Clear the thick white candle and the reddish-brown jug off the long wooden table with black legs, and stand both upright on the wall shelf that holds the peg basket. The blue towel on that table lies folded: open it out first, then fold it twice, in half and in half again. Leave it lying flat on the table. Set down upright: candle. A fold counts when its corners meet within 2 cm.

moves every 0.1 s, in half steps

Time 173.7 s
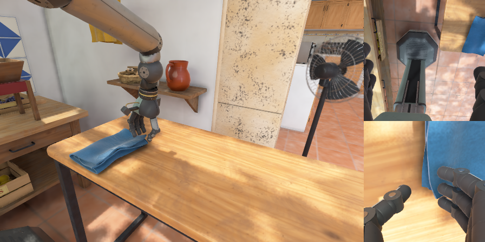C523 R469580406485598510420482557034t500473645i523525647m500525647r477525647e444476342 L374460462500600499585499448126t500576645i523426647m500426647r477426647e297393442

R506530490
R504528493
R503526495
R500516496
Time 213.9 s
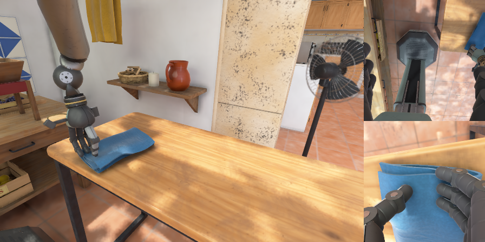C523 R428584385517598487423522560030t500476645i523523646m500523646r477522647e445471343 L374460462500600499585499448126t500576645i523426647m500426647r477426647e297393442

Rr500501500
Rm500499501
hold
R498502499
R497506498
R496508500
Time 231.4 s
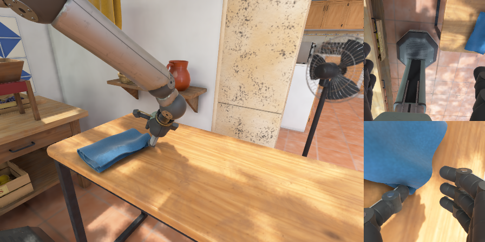C523 R473584415463570561511438578040t500471645i523528647m500528647r477528647e443482339 L374460462500600499585499448126t500576645i523426647m500426647r477426647e297393442

R504488498
R511488493
R519488488
R524488482
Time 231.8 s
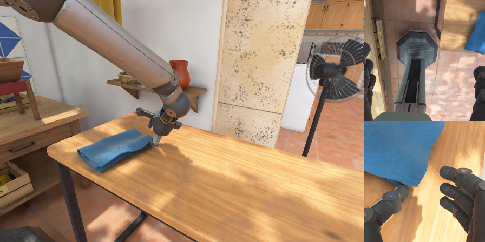C523 R477582413463570561511438578040t500471645i523528647m500528647r477528647e443481339 L374460462500600499585499448126t500576645i523426647m500426647r477426647e297393442

R524488482
R513492489
hold
hold
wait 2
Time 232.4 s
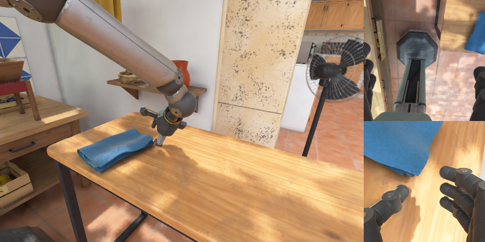C523 R480581411463570561511438578040t500471645i523528647m500528647r477528647e443481341 L374460462500600499585499448126t500576645i523426647m500426647r477426647e297393442

R488494472512490495500t500503500i500497500m500497500r500497500
R481492445523478492500t500504499i500498499m500498499r500498499
R478490430527474490500t500502500i500499500m500499500r500498500
R475490435527474490500t500502500i500499500m500499500r500499500
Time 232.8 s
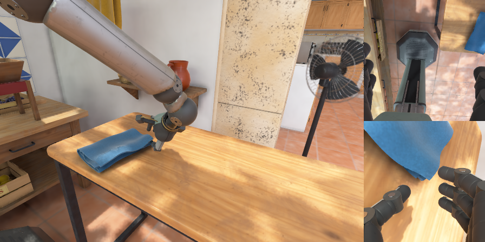C523 R477580402458563565499428570035t500473645i523526646m500526646r477526646e442482334 L374460462500600499585499448126t500576645i523426647m500426647r477426647e297393442

R471494439524476491500t500505499i500498500m500498500r500497500
R464500442524476491500t500501500i500501500m500501500r500499500
R457504443527476490500t500499500i500499500m500499500
R453508445527478490500r500501500
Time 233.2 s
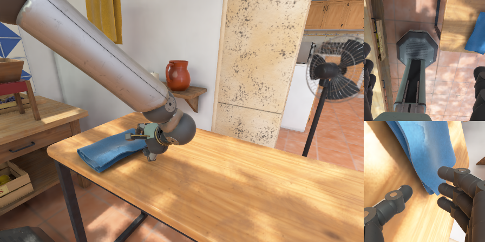C523 R470580389450554568482417553033t500475645i523526646m500526646r477524647e440483327 L374460462500600499585499448126t500576645i523426647m500426647r477426647e297393442

R450510446525478489500
R453508450524480491500
R470504469515488495500
R488500489505496499500
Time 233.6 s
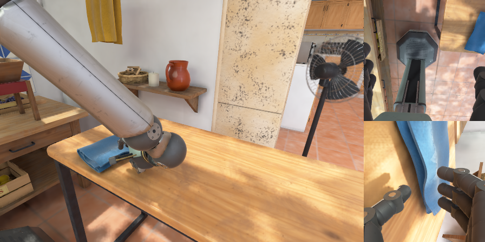C523 R462582379444546569471411536034t500473645i523525646m500525646r477525647e437486321 L374460462500600499585499448126t500576645i523426647m500426647r477426647e297393442

hold
hold
hold
hold
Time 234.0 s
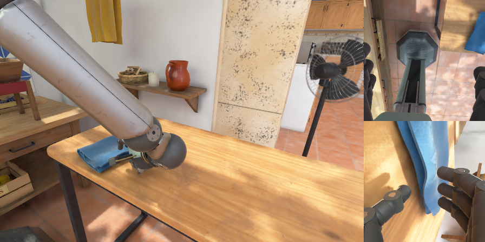C523 R462582379444546569471411536034t500473645i523525646m500525646r477525647e437487321 L374460462500600499585499448126t500576645i523426647m500426647r477426647e297393442

R480500511
R463502525
R459502527
R464502523
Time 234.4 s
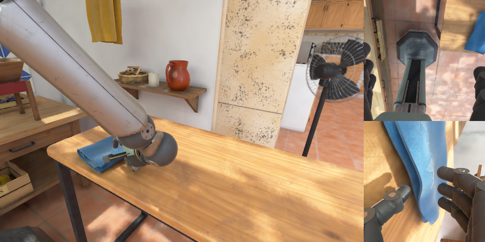C523 R457582383444546569471411536034t500473645i523525646m500525646r477525647e437484320 L374460462500600499585499448126t500576645i523426647m500426647r477426647e297393442

R471500518
R479498513
R484496512
R487492511
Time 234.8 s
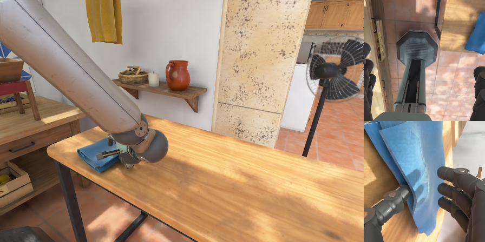C523 R452583386444546569471411536034t500473645i523525646m500525646r477525647e437483319 L374460462500600499585499448126t500576645i523426647m500426647r477426647e297393442

R487490511
R488490509
R491492504
hold
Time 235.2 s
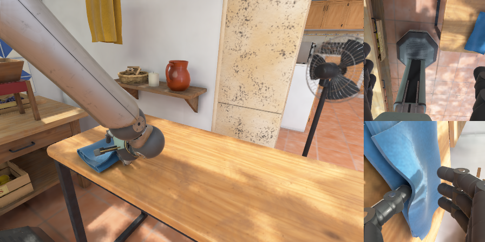C523 R449581389444546569471411536034t500473645i523525646m500525646r477525647e437481318 L374460462500600499585499448126t500576645i523426647m500426647r477426647e297393442

hold
R497498501
hold
hold
hold
R497496501
hold
R497498501
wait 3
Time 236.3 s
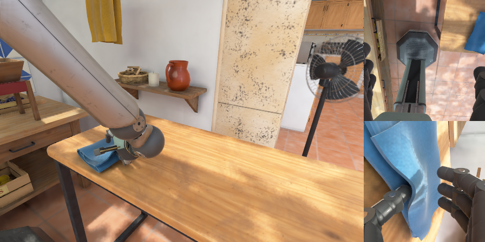C523 R449581389444546569471411536034t500473645i523525646m500525646r477525647e437481319 L374460462500600499585499448126t500576645i523426647m500426647r477426647e297393442

R497504501
R496508502
R496506502
hold
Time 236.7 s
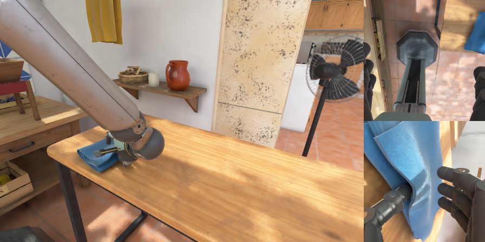C523 R449583389444546569471411536034t500473645i523525646m500525646r477525647e437483319 L374460462500600499585499448126t500576645i523426647m500426647r477426647e297393442

R497498501
hold
R499498502
R505496512
R511496525
R516496532
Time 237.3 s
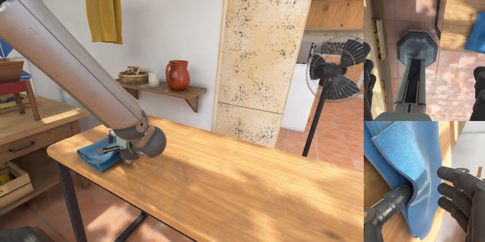C523 R451583392444546569471411536034t500473645i523525646m500525646r477525647e438484321 L374460462500600499585499448126t500576645i523426647m500426647r477426647e297393442

R515496530
R508494518
hold
hold
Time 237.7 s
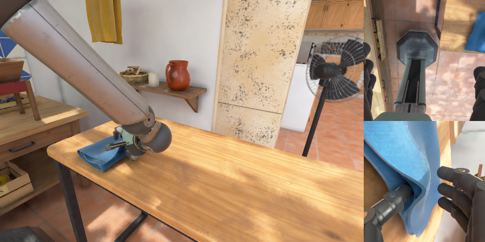C523 R453582396444546569471411536034t500473645i523525646m500525646r477525647e438485324 L374460462500600499585499448126t500576645i523426647m500426647r477426647e297393442

hold
hold
hold
R496490502
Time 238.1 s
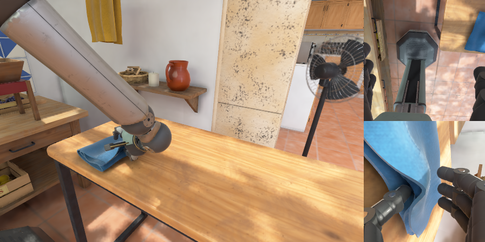C523 R453582396444546569471411536034t500473645i523525646m500525646r477525647e438485324 L374460462500600499585499448126t500576645i523426647m500426647r477426647e297393442

R493482505
R498482511
R505488515
R514494520
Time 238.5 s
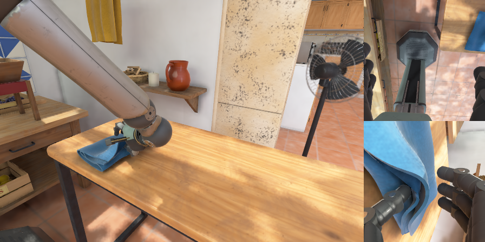C523 R454580399444546569471411536034t500473645i523525646m500525646r477525647e439483324 L374460462500600499585499448126t500576645i523426647m500426647r477426647e297393442

R517496519
R517496519
R515496518
R509496512
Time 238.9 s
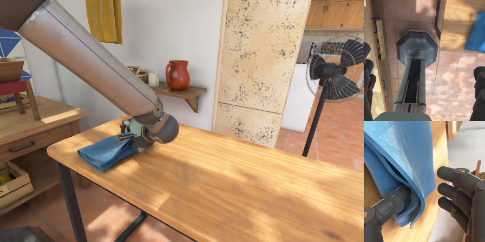C523 R458579403444546569471411536034t500473645i523525646m500525646r477525647e440485328 L374460462500600499585499448126t500576645i523426647m500426647r477426647e297393442

hold
hold
hold
hold
R507498508
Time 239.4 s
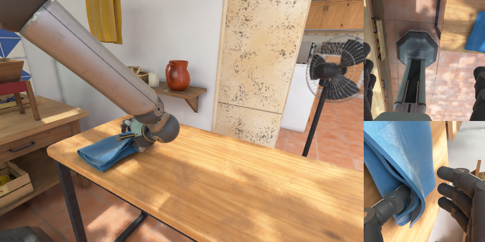C523 R458579403444546569471411536034t500473645i523525646m500525646r477525647e440485328 L374460462500600499585499448126t500576645i523426647m500426647r477426647e297393442

R513500517
R517500522
R518498520
R519498518
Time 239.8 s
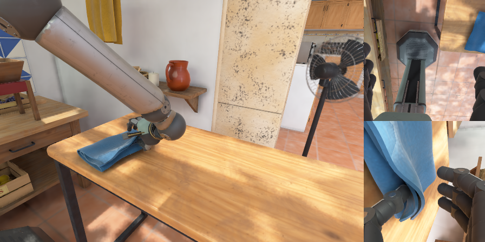C523 R463580408444546569471411536034t500473645i523525646m500525646r477525647e440488333 L374460462500600499585499448126t500576645i523426647m500426647r477426647e297393442

R517498519
R516498521
R517496519
R509498512
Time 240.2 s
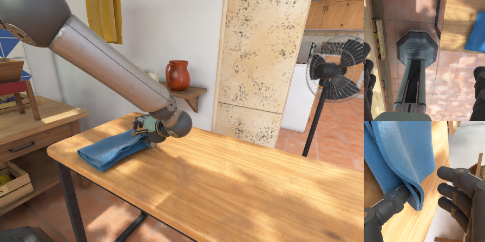C523 R467580412444546569471411536034t500473645i523525646m500525646r477525647e440491340 L374460462500600499585499448126t500576645i523426647m500426647r477426647e297393442

hold
R497496498
hold
hold
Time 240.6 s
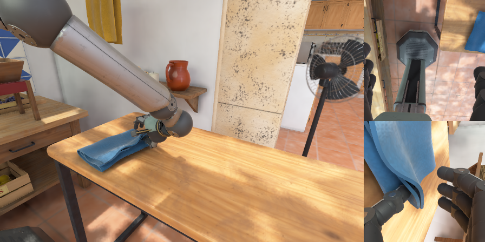C523 R467580412444546569471411536034t500473645i523525646m500525646r477525647e440491340 L374460462500600499585499448126t500576645i523426647m500426647r477426647e297393442

hold
R497500501t500501500i500499500m500499500r500498500
R498502499t500505500i500496500m500496500r500495500
R497504498
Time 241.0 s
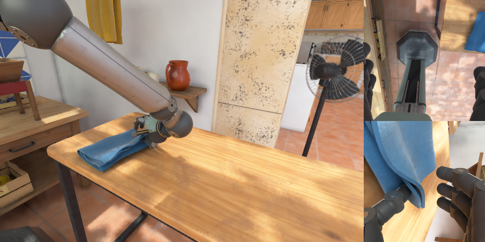C523 R467581412444546569471411536031t500475645i523523646m500523646r477523647e440492341 L374460462500600499585499448126t500576645i523426647m500426647r477426647e297393442

R498502496i500496500m500496500r500495500
R499502497t500505500i500496500m500496500r500495500
R499502497t500504500i500496500m500496500r500495500
R499504497t500504500i500496500m500496500r500495500
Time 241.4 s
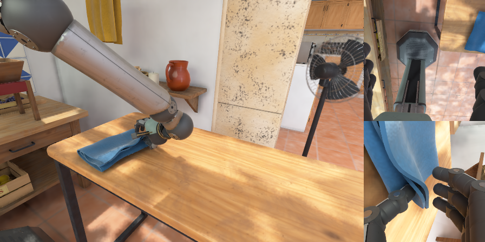C523 R467582411444546569471411536021t500480645i523518646m500519646r477517647e440493341 L374460462500600499585499448126t500576645i523426647m500426647r477426647e297393442

R499504497t500504500i500496500m500496500r500495500
Rt500504500i500496500m500496500r500495500
R498502496t500504500i500496500m500496500r500495500
Rt500504500i500496500m500496500r500495500
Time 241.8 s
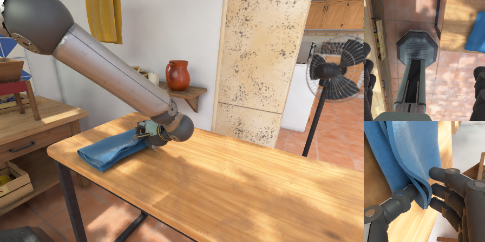C523 R468583411444546569471411536013t500484645i523514646m500514646r477512647e440494342 L374460462500600499585499448126t500576645i523426647m500426647r477426647e297393442

R497500498t500504500i500496500m500496500r500495500
R498498499t500504500i500496500m500496500r500495500
Rt500504500i500496500m500496500r500495500
Rt500505500i500496500m500495500r500494500
